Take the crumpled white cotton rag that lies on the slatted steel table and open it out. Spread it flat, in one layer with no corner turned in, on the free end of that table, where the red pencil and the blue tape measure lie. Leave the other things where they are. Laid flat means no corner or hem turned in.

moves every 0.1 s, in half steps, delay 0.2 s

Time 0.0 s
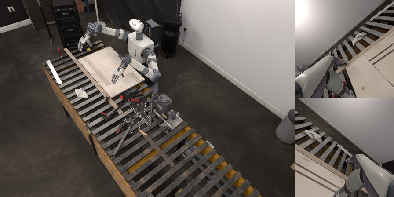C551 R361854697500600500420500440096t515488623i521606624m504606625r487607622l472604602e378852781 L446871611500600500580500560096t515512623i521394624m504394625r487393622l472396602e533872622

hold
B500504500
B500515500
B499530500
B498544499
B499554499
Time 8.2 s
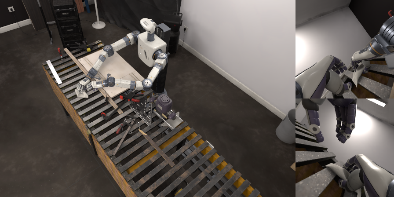C551 R360908598470581449460441430024t515526624i521564626m504565625r488565622l472566609e413876716 L385889592445584496584555506040t515480624i521426625m504425625r488425622l473423609e513875595

R502498505t500504500i500493499m500495500r500494500l500495500
R500498504t500504500i500493499m500495500r500494500l500495500
R500498504t500505500i500494500m500495500r500494500l500495500
R502498505t500505500i500496500m500495500r500494500l500495500
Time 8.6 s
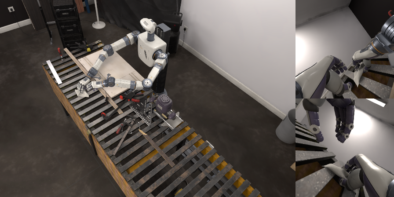C551 R360908600470581449459441430012t515531624i521556625m504559625r488559622l472560609e412877718 L385889592445584497584555506040t515480624i521426625m504425625r488425622l473423609e513875595

R501500507t500505500i500495499m500495500r500494500l500495500
R501500507t500505500i500495499m500495500r500494500l501495500
R502498505t500505500m500495500r500495500l501495500
R502498505t500506500m500494500l500496500
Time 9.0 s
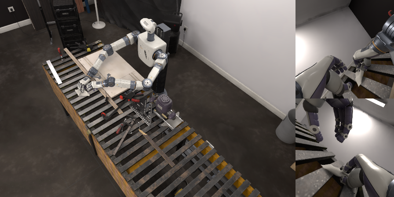C551 R360908601470581449460441430001t515536625i521550625m504553626r488551622l472554609e411877720 L385889592445584497584555506040t515480624i521426625m504425625r488425622l473423609e513875595

Rt500508499
R499500502t501520493i499489496m500494497
Rt504536483i497480491m501489494
R500498500t506547472i496473486m502486491
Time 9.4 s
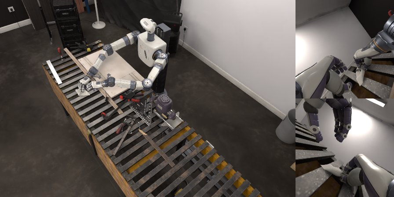C551 R361908602470581449459441430000t515536626i522551626m504550627r487547622l472549609e411878722 L385889592445584496584555506040t515480624i521426625m504425625r488425622l473423609e513875595

Rm502485491
hold
Ri496473485
hold
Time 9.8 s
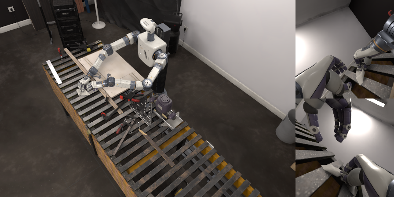C551 R361907602470581449460441430000t515539625i522551626m503548626r488547622l472549609e411878722 L385889592445584496584555506040t515480624i521426625m504425625r488425622l473423609e513875595

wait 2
R500488500 L503492499
R500472500502502501500 L507482499
R497448501503506499500 L512468499
R497430501501510498500 L514458499
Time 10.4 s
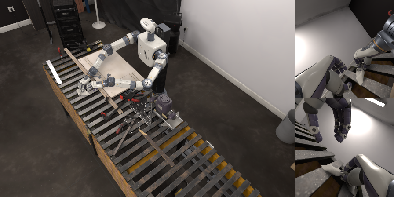C551 R360907602470581449459441430000t515540625i522551626m504549626r488547622l472549609e411877722 L386889592446584497584555506040t515480624i521426625m504425625r488425622l473423609e513874595

R497416501501510498500 L517448498
R498414499503510499500 L519446499e513468489
R496412498504510497500 L519444499
R498412499504510497500 L519444499
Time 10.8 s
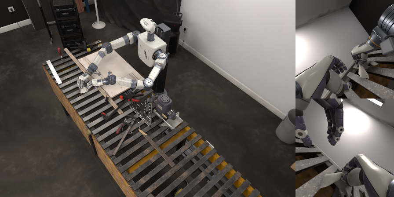C551 R360893602468581451455442432000t515540625i522551626m504549626r488547622l472549609e409870722 L388880592445584496584555506040t515480624i521426625m504425625r488425622l473423609e515871594

R498412504503512499500 L518446501501498503500
R502412508501516498500 L517448507503494506500
R509412516499520497500 L518448512507490513500
R514412524499524497500 L520446518511484517500
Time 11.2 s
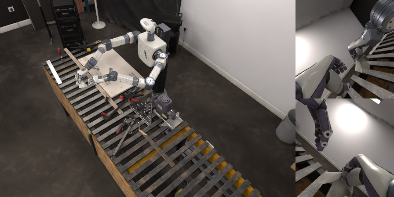C551 R359875602465583456449444434000t515540625i522551626m504549626r488547622l472549609e410859719 L392869592445583496583555506040t515480624i521426625m504425625r488425622l473423609e518865592

R518412530499528497500e504458497 L519448524515480522500
R521412532500530496500 L519450528516478525500
R521412532498532495500 L519452528515478526500
R521410532497532496500 L517450527515478526500
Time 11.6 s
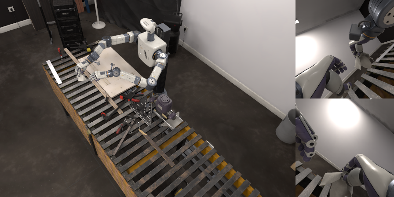C551 R362856607460583461438445444000t515540625i522551626m504549626r488547622l472549609e410850720 L396857595436577496575564519040t515480624i521426625m504425625r488425622l473423609e521866590

R523412533499532497500e525430491 L516450529517478527500
R520412534500532496500e532426488 L516450529517478527500
R520412534500532496500 L518450530515478526500
R520412534500530496500 L519448528515476526500
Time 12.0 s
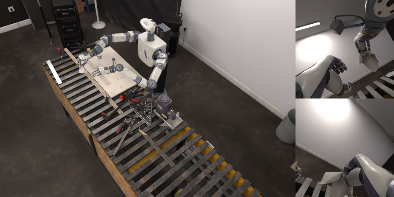C551 R366838615455584470425446461000t515540625i522551626m504549626r488547622l472549609e414838718 L399846601423563492557573538040t515480624i521426625m504425625r488425622l473423609e521873592

R521414532500530496500 L516450529516476525500e464514519
R520412534498532495500 L515452531516478525500
R520416531497530496500 L513452530515478526500
R519422528499528497500e573448467 L513456526514480524500
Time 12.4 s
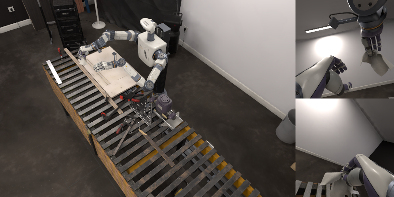C551 R370820622452586480417449479000t515540625i522551626m504549626r488547622l472549609e422825714 L403835607414549485534577554040t515480624i521426625m504425625r488425622l473423609e515878595

R514442521501522498500e569454469 L510466519511484517500
R510460515500514500500e551468478 L507478513506490510500
R503480506500508500500 L503490506502494505500
L500496504501498503500
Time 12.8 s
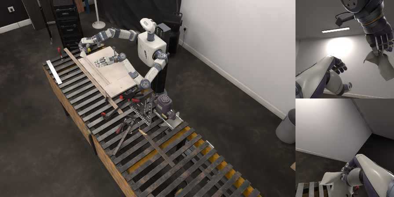C551 R374804628452587489413451496000t515540625i522551626m504549626r488547622l472549609e436814707 L406825612410536477513574565040t515480624i521426625m504425625r488425622l473423609e506879601

hold
R500502500
hold
hold
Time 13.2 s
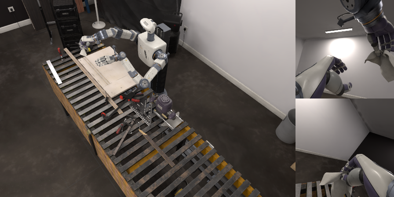C551 R374801629451587490413451499000t515540625i522551626m504549626r488547622l472549609e440812705 L406824613409534476510574567040t515480624i521426625m504425625r488425622l473423609e504879602

hold
hold
hold
hold
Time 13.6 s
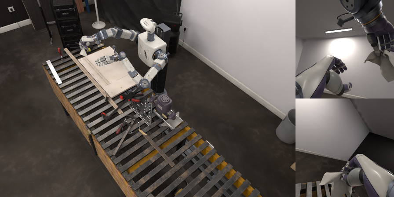C551 R374801629451587490413451499000t515540625i522551626m504549626r488547622l472549609e440812705 L406824613409534476510574566040t515480624i521426625m504425625r488425622l473423609e504879602

hold
hold
hold
hold
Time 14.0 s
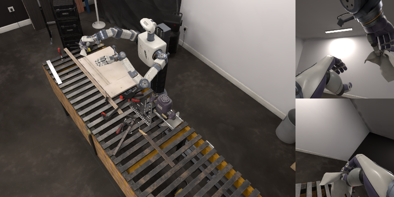C551 R374801629451587490413451499000t515540625i522551626m504549626r488547622l472549609e440812705 L406824613409534476510574566040t515480624i521426625m504425625r488425622l473423609e504879602

hold
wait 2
L490496501501500507500
L480492503500502513500
L468488508499504522500
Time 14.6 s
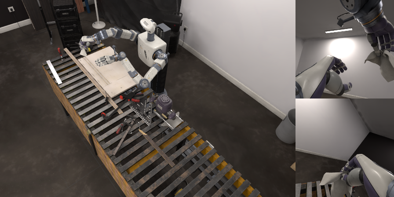C551 R374801629451587490413451499000t515540625i522551626m504549626r488547622l472549609e440812705 L406824613409533476509574567040t515480624i521426625m504425625r488425622l473423609e504879602

L461484509500504530500
L458484511500504534500
L458482511499504536500
L457482513500504534500e470516534
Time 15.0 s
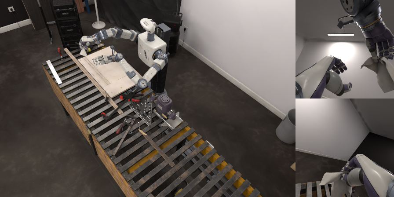C551 R374801629451587490413451499000t515540625i522551626m504549626r488547622l472549609e440812705 L399820614404517478498575566040t515480624i521426625m504425625r488425622l473423609e501882605

L458484511501504532500e467508536
L459482512499504527500
L463480509499502518500
L465476506
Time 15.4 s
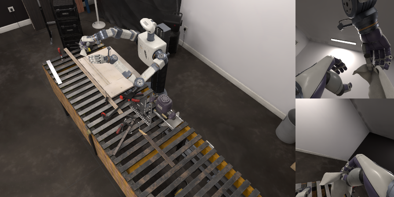C551 R374801629451587490413451499000t515540625i522551626m504549626r488547622l472549609e440812705 L390816617402494481483573566040t515480624i521426625m504425625r488425622l473423609e494886613

L468476505501500503500t500496500i500505500m500505500r500505500l500504500
L475480505
L479482505t500496500i500505500m500505500r500505500l500504500
L485490503t500497500i500505500m500505500r500505500l500505500
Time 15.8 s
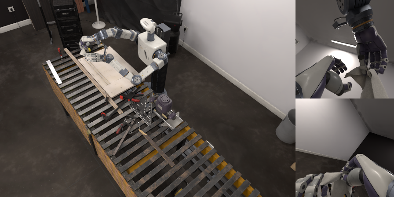C551 R374801629451587490413451499000t515540625i522551626m504549626r488547622l472549609e440812705 L382811618402488481479572567036t515479624i521428625m504428625r488427622l472425609e488883618

Lt500497500i500505500m500505500r500505500
Lt499497500i500505500m500505500r500505500l500505500
Lt499496500i500505500m500505500r500505500l500505500
Lt500496500i500505500m500505500r500505500l500505500
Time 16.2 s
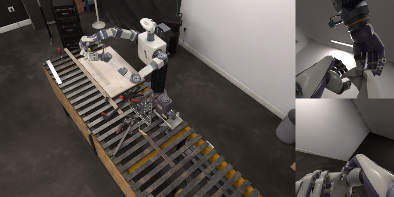C551 R374801629451587490413451499000t515540625i522551626m504549626r488547622l472549609e440812705 L380809619402488481479572567026t516475624i521434625m504434625r488434622l472430609e485880621

Lt500496500i500505500m500505500r500505500l500506500
Lt500496500i500505500m500505500r500505500l500506500
Lt500496500i500506500m500505500r500505500l500506500
Lt500496500i500506500m500505500r500505500l500506500
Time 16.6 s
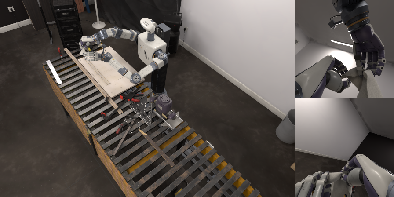C551 R374801629451587490413451499000t515540625i522551626m504549626r488547622l472549609e440812705 L380809619402488481479572567015t515470624i521440626m504440625r488440622l472437609e485880620

Lt500496500i500506500m500505500r500505500l500506500
Lt500496500i500506499m500505500r500505500l500506500
Lt500495500i500506499m500505500r500506500l501506500
Lt500495500i500505499m500505500r500506500l501506500
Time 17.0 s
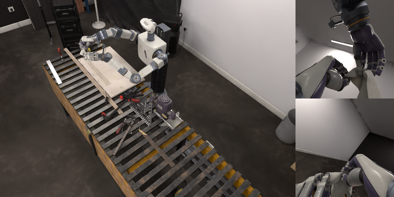C551 R374801629451587490413451499000t515540625i522551626m504549626r488547622l472549609e440812705 L380809619402488481479572567004t515466624i521447626m504446625r488446622l472445610e485880620

Lt500495500m500505500
Lt500494500
Lt500493500
Lt501489497i499506498m500504498
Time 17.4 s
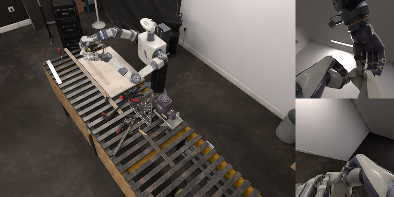C551 R374801629451587490413451499000t515540625i522551626m504549626r488547622l472549609e440812705 L380809619402488481479572567000t515463625i521450625m504452626r488452622l473451610e485880620

Lt503472488i498515493m501508495
Lt505459476i497524488m501512492
Lt507455472i496526486m501513492
Lt507457473
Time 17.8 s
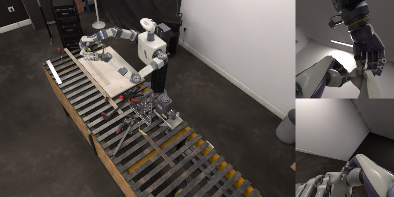C551 R374801629451587490413451499000t515540625i522551626m504549626r488547622l472549609e440812705 L380809619402488481479572567000t515460625i522450625m504453626r488453622l473452610e485880620

hold
hold
hold
hold
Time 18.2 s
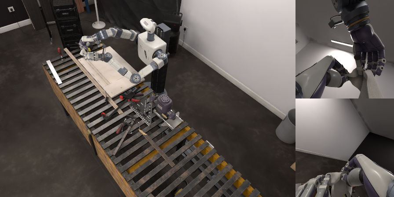C551 R374801629451587490413451499000t515540625i522551626m504549626r488547622l472549609e440812705 L380809619402488481479572567000t514458624i522450626m505453626r488453622l473452610e485880620

Rt506543474i496473486m501486492
Rt504530484i498484492m500496495r499507501l498506501
R500498500t501502497i499507500m500511499r499517501l498517502
Rt501480501i501520500m500523500r499525500l500524500
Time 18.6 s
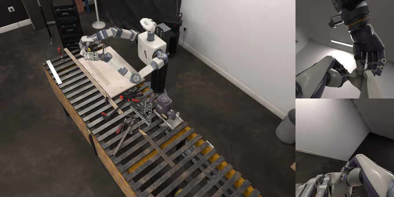C551 R374801629451587490413451499000t515540625i522552626m504549626r487547622l472549609e440812705 L380809619402488481479572567000t514457624i522450626m505452626r488453622l473452610e485880620

Rt503475501i503521500m501519500r500518500
Rt501477501i502519499m500517500r501509499
Rt500491499i501508499m500507499r501506499l501507499 Lm501515491
Rt500499500i500502500 Lt508460475
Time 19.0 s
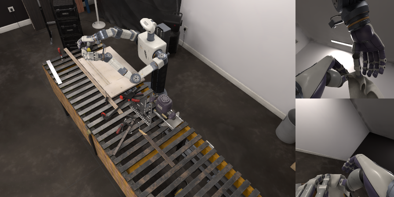C551 R374801629451587490413451499033t515522625i521571626m504570625r487571623l471573610e440812705 L380809619402488481479572567000t513457624i522451625m505451627r488453622l473452610e485880621

Rl501503500
hold
Rm500500501
hold
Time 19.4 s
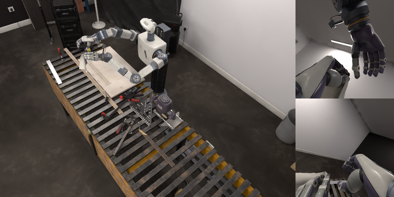C551 R374801629451587490413451499042t515518625i521576626m504575625r487576622l472578609e440812705 L380809619402488481479572567000t513456623i522450625m503451627r488453622l473452610e485880620

R500498500
hold
R499496502500498500500 L501498498
R497496514500492500500 L503496495498498495500
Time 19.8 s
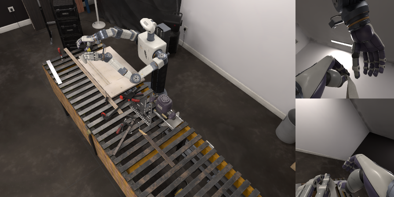C551 R374801630451587490413451499042t516518625i521575626m504575626r487576622l473578609e440812705 L380809619402488481479572567000t513456623i522451625m503451627r488453622l473452610e485880620

R494494531500484500500 L507492495496496486500
R492492553498476499500 L510490494493494476500
R494490565496470498500 L514488492490492467500e514462469
R500494564493472501500 L518486487490492465500e516452466
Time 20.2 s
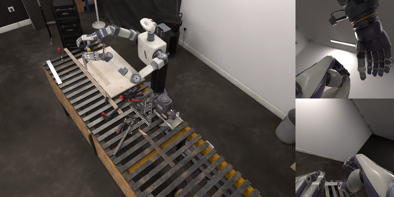C551 R374800633452587486413451492042t516518625i521575626m504575626r487576622l473578609e434811712 L381808617402495480482574565000t513456623i522451625m503451627r488453622l473452610e486879619

R505500553487478502500 L522488485491490463500
R512508541481488501500 L524492481491490463500
R515512531476496498500 L526494482491490463500
R520514527473498499500 L528494481491490463500
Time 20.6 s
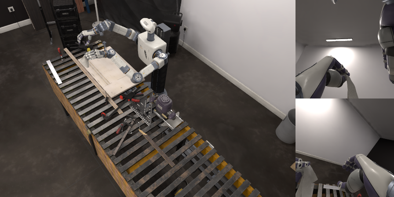C551 R374799645454584472417448481042t516518625i521575626m504575626r487576622l473578609e419812734 L385807614405517473498581559000t513456623i522451625m503451627r488453622l473452610e489870613

R520514527470498500500 L528492481491492463500
R520514527472500501500 L527492483492492464500
R518516526472500501500 L526494482492490464500
R519516524472500501500 L526494482491490463500
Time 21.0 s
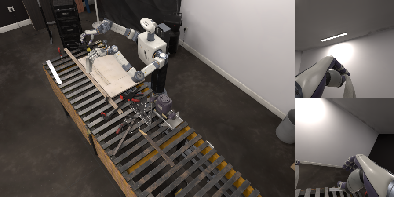C551 R378802650455577455417445490042t516518625i521575626m504575626r487576622l473578609e412817747 L391806610415539465516583554000t513455623i522450625m503451627r488453622l473452610e493862609

R519516524472500501500 L526494482491490463500e513448493
R519516524472500501500 L526494482491490463500
R519518524473498499500 L526494482491490463500
R518516521473498499500 L522496485491492463500
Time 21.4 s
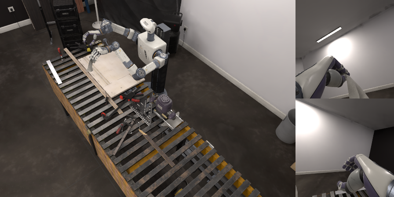C551 R382805655454566440418443502042t516518625i521575626m504575626r487576622l473578609e408823756 L397806606431557456534580550000t513455623i522450625m503451627r488453622l473452610e495852607

R518518517475500500500 L519496490491492463500
R520520504477500501500 L511496497491490463500
R522524494477500501500 L503494504491490463500
R522526485479500500500 L494494511491490463500
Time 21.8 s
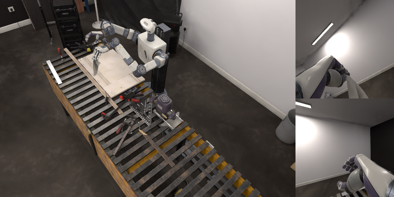C551 R386808658454553429418445512042t516518625i521575626m504575626r487576622l473578609e405829762 L402805603451570448551572548000t513455623i522450626m503451627r488453622l473452610e496843608

R520528479481500501500 L490496515490490465500
R522528476481500501500 L490496515490490465500
R522528476482500499500 L490496515490492465500
R524528477482498499500 L490496515491492466500
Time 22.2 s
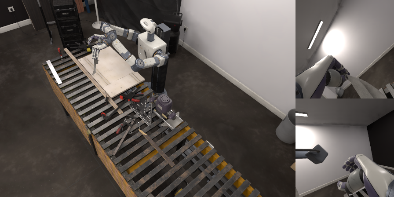C551 R390813655454541422418447521042t516518625i521575626m504575626r487576622l473578609e403834761 L402805605474576440565559547000t513455623i522450625m503451627r488453622l473452610e492833615

R524528477481500501500 L488496514491490463500
R522530476481500501500e501500478 L488498514491490463500e481450572
R522528476483500502500e512460486 L487498516490492465500e485448578
R523524478483500502500e521434491 L491498513490492467500e481458585
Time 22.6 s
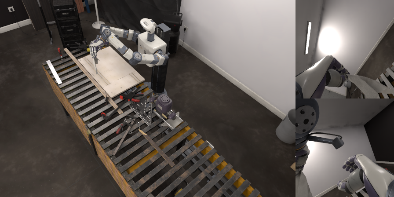C551 R396818650454530417418450527042t516518625i521575626m504575626r487576622l473578609e402838755 L401804607499575434576543549000t513455623i522450625m503450627r488453622l473452610e486825628

R522522480484500500500e526430487 L492498514492492468500e476474603
R515518485487500500500e523448487 L493498508494494478500e480486587
R507514490e516468488 L495498504495498488500e485496558
R504508493498500499500e507484495
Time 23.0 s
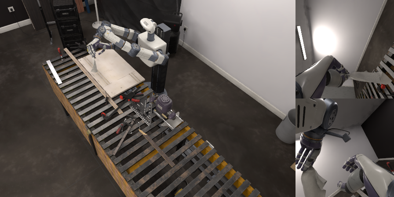C551 R400823645454519413419453533042t516518625i521575626m504575626r487576622l473578609e406827752 L400804610521569431581527552000t513455623i522450625m503450627r488453622l473452610e482816647

Re503492499 L500500500
R501500498500500500500 L501500498500500500500
hold
R499500502
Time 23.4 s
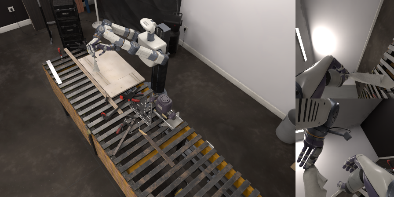C551 R401824644454517413418454534042t516518625i521575626m504575626r487576622l473578609e408823750 L400803610523567430582526551000t513455623i522450625m503450627r488453622l473452610e481816653

hold
hold
hold
hold
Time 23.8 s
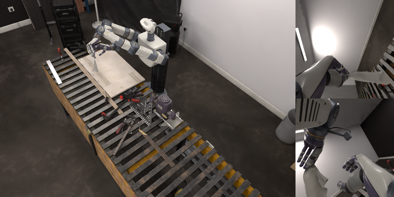C551 R401824644454517413418453534042t516518625i521575626m504575626r487576622l473578609e408823750 L399803610523567430582526551000t513455623i522450625m503450627r488453622l473452610e480816654

hold
hold
hold
hold
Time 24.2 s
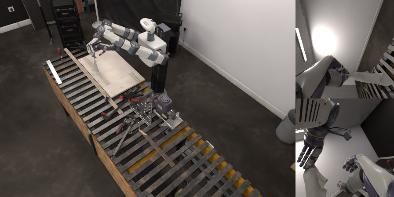C551 R401824644454517413418453534042t516518625i521575626m504575626r487576622l473578609e408823750 L399803610523567430582526551000t513455623i522450625m503450627r488453622l473452610e480816654

hold
hold
hold
hold
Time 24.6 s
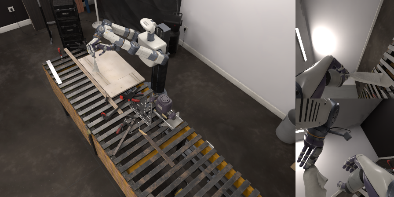C551 R401824644454517413418453534042t516518625i521575626m504575626r487576622l473578609e408823750 L399803610523567430582526551000t513455623i522450625m503450627r488453622l473452610e480816654

hold
hold
hold
hold
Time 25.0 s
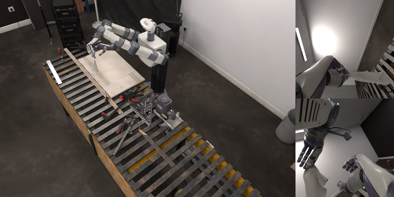C551 R401824644454517413418453534042t516518625i521575626m504575626r487576622l473578609e408823750 L399803610523567430582526551000t513455623i522450625m503450627r488453622l473452610e480816654

hold
hold
hold
hold
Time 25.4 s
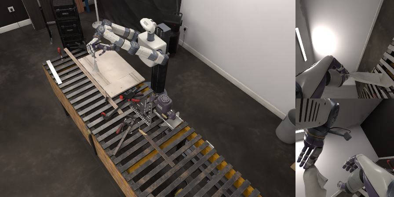C551 R401824644454517413418453534042t516518625i521575626m504575626r487576622l473578609e408823750 L399803610523567430582526551000t513455623i522450625m503450627r488453622l473452610e480816654

hold
hold
hold
hold
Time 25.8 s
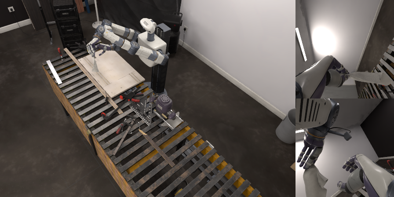C551 R401824644454517413418453534042t516518625i521575626m504575626r487576622l473578609e408823750 L399803610523567430582526551000t513455623i522450625m503450627r488453622l473452610e480816654

hold
hold
hold
hold
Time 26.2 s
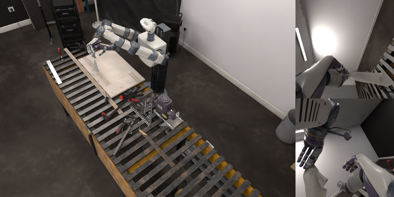C551 R401824644454517413418453534042t516518625i521575626m504575626r487576622l473578609e408823750 L399803610523567430582526551000t513455623i522450625m503450627r488453622l473452610e480816654

hold
hold
hold
hold
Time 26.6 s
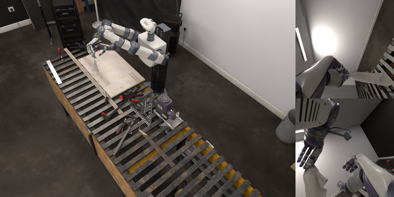C551 R401824644454517413418453534042t516518625i521575626m504575626r487576622l473578609e408823750 L399803610523567430582526551000t513455623i522450625m503450627r488453622l473452610e480816654

R503496490497506501500t499506500i500494500m500494500r500495500l500496500e507490479
R507494479495514502500e519478453
R513490464492522502500i500494500m500494500r500495500l500496500e534466425
R517486457492530502500t501506499i500496499m500498499r500497500l500496500e548462408
R519484453489534503500t501515497i500491498m500496499r500498500e560462398
